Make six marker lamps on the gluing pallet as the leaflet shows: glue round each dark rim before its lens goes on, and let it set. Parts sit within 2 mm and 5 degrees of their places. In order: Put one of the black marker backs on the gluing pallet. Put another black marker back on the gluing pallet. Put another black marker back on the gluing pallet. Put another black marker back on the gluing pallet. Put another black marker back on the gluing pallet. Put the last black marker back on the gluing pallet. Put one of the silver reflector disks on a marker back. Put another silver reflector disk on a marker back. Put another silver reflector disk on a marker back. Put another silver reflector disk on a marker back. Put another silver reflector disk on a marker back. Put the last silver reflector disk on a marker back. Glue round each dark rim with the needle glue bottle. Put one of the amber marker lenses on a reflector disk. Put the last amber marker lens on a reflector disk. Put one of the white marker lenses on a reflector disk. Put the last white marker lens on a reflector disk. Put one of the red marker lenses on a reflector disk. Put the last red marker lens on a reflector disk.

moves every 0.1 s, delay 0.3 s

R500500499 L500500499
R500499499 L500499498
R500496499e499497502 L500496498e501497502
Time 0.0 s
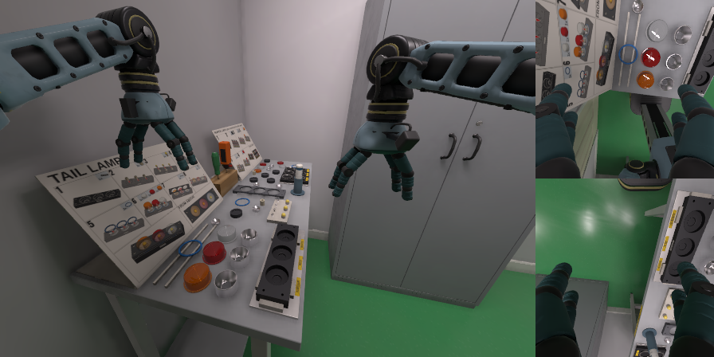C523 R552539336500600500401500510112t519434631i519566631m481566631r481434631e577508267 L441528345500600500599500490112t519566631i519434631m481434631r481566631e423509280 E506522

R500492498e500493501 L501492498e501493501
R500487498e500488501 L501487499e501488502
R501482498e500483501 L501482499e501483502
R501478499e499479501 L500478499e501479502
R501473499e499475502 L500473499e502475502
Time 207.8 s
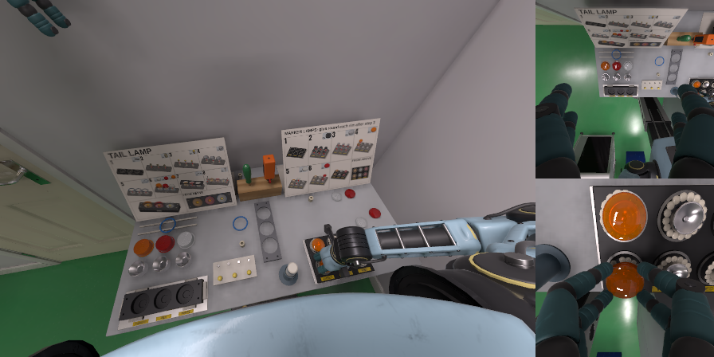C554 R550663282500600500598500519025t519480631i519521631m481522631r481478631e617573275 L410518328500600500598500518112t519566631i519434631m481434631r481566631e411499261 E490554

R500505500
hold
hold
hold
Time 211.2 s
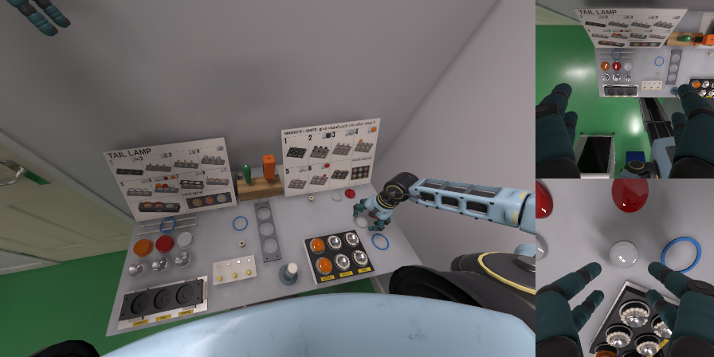C554 R596663323499600500558500418050t519467631i519533631m481533631r481466631e623558269 L410518328500600500598500518112t519566631i519434631m481434631r481566631e411499261 E490554

hold
R499500499
R499500499500500500500
hold
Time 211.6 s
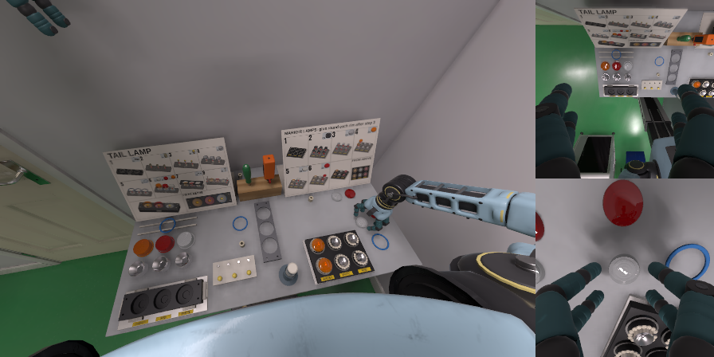C554 R598667324500600500551500414050t519467631i519533631m481534631r481466631e622561271 L411518328500600500598500518112t519566631i519434631m481434631r481566631e411499260 E490554

hold
R499507499t500505500i500495500m500495500r500505500
R499514499
R499519499t500505500i500495500m500495500r500505500
R500520500t500505500i500494500m500494500r500505500
R500517500t500505500i500494500m500494500r500505500
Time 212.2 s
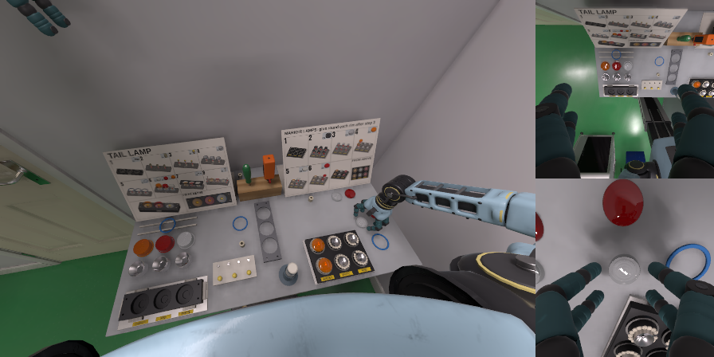C554 R598668324500600500551500414049t519468631i519533631m481533631r481467631e621562272 L411518328500600500598500518112t519566631i519434631m481434631r481566631e411499261 E490554

R499513499t500505500i500494500m500494500r500505500
Rt500506500i500494500m500494500r500505500
Rt500506500i500494500m500494500r500506500
Rt500501500i500494500m500494500r500506500
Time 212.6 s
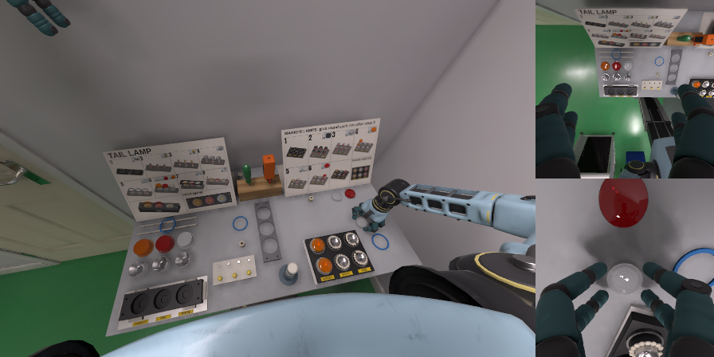C554 R598674324500600500551500414036t519474631i519526632m481526632r481473631e620565274 L410518328500600500598500518112t519566631i519434631m481434631r481566631e411499261 E490554

R500501499t500502499i500496499m500496499r500503499
Rt500503498i500495498m500495498r500504498
Rt500504499
hold
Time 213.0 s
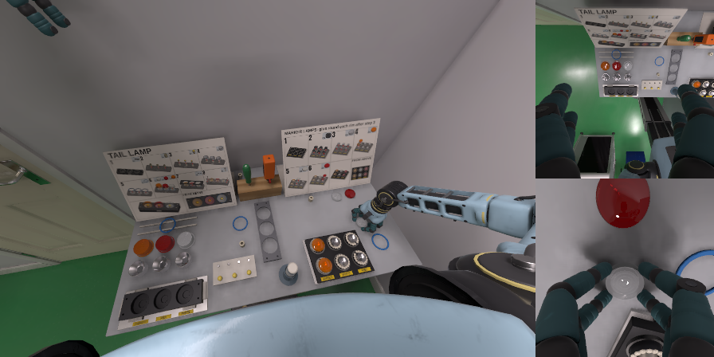C554 R598675324500600500551500414028t519479632i519522632m481522632r481477632e620566274 L411518328500600500598500518112t519566631i519434631m481434631r481566631e411499261 E490554

Rr500504499
hold
R500498499
R498487498500501500500
R495473494500502500500
R486461483500505500500
R476456469500509500500
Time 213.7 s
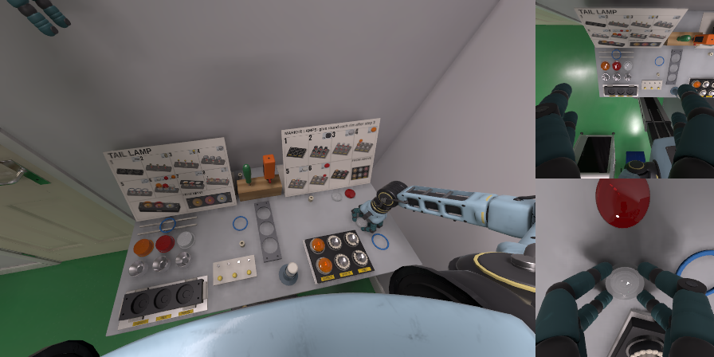C554 R598676324500600500551500414027t519479631i519522631m481522631r481477631e619566275 L411518328500600500598500518112t519566631i519434631m481434631r481566631e411499261 E490554

R465462455500511500500
R457470446500513500500
R452481440499514500500
R450488439499514500500
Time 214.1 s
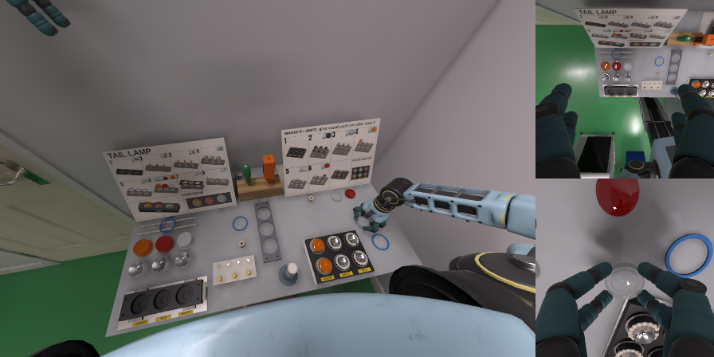C554 R595666321500600500547500412027t519479631i519522631m481522631r481477631e622560270 L411518328500600500598500518112t519566631i519434631m481434631r481566631e411499260 E490554

R450495438499514501500
R452499441499514501500
R459505449500513501500
R469509462500510501500
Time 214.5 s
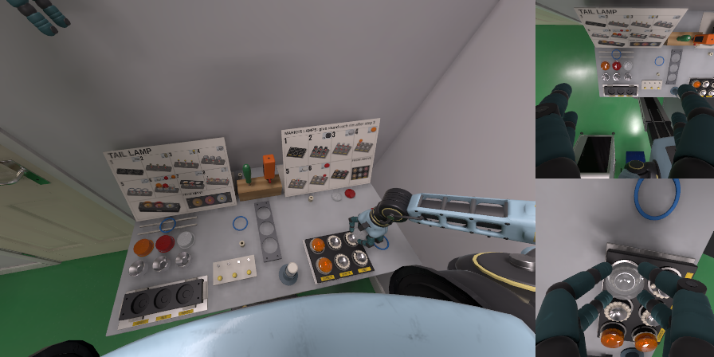C554 R582659305501600501535500406027t519479631i519522631m481522631r481477631e624554265 L410518328500600500598500518112t519566631i519434631m481434631r481566631e411499261 E490554

R481509476500507501500
hold
hold
hold
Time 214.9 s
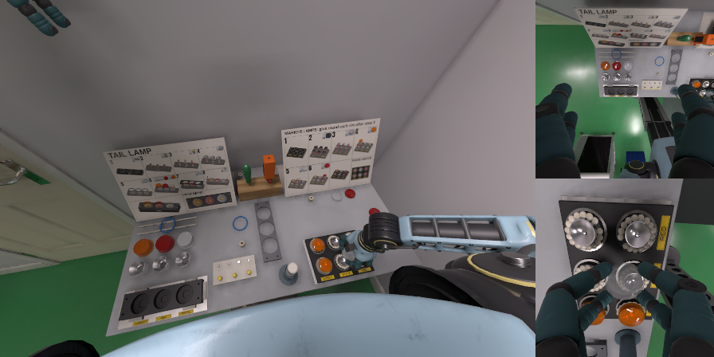C554 R569660289501600501521501402027t519479631i519522631m481522631r481477631e624557266 L411518328500600500598500518112t519566631i519434631m481434631r481566631e411499261 E490554

hold
hold
R499505499
R500510499
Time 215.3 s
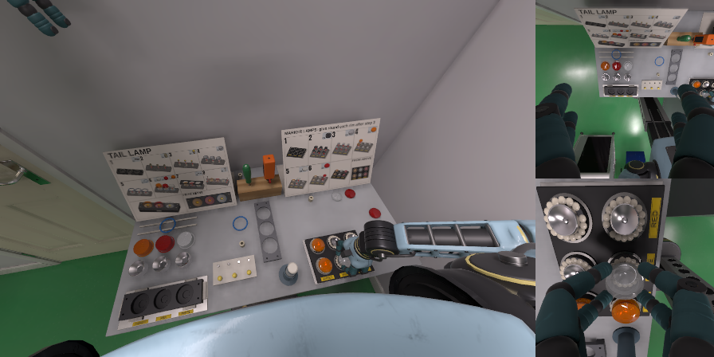C554 R567661286500600500518500402027t519479631i519522631m481522631r481477631e624559266 L410518328500600500598500518112t519566631i519434631m481434631r481566631e411499261 E490554

R500513499
R500512499
R500510499
R499508499
R500505499
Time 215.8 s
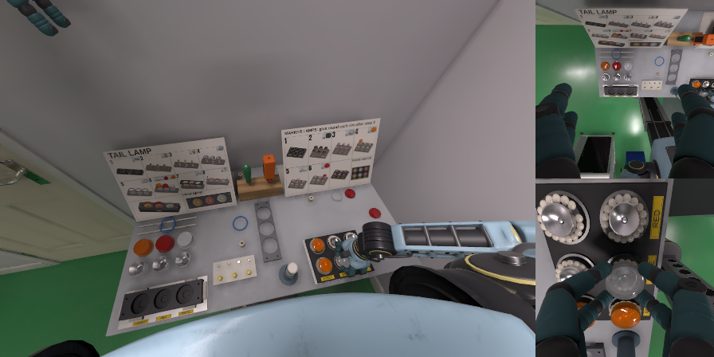C554 R567664286500600500518500402027t519479631i519522631m481522631r481477631e623561267 L410518328500600500598500518112t519566631i519434631m481434631r481566631e411499261 E490554

hold
hold
hold
Rt500502500i500498500m500498500r500502500
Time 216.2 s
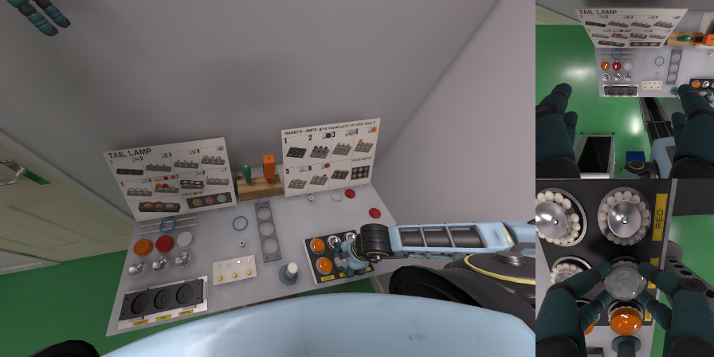C554 R567667286500600500518500402027t519479631i519522631m481522631r481477631e623563268 L411518328500600500598500518112t519566631i519434631m481434631r481566631e411499261 E490554

Rt499500500i500501500m500501500r500500501
Rt500498500i500502500m500502500r500498500
Rt500496500i500504500m500504500r500496500
Rt500488500i500511500m500511500r500489500
Rt500487500i500511500m500511500r500488500
Rt500492500i500508500m500508500r500493500
Ri500503500m500503500
Rt500501500
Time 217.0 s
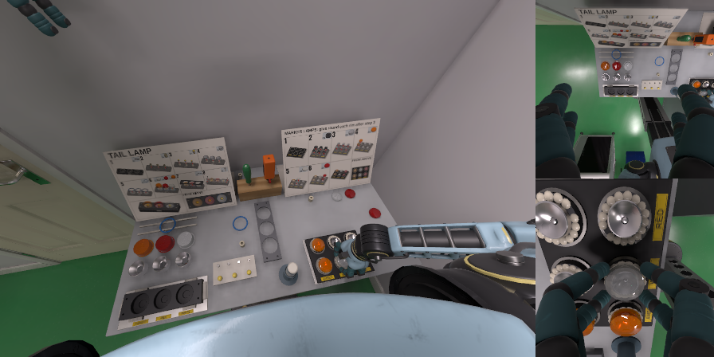C554 R567667286500600500518500402036t519474631i519526631m481526631r481474631e623563268 L410518328500600500598500518112t519566631i519434631m481434631r481566631e411499261 E490554

hold
R500493500500501500500
R500482500500503500500
R501471509500510500500
R504464523500520500500
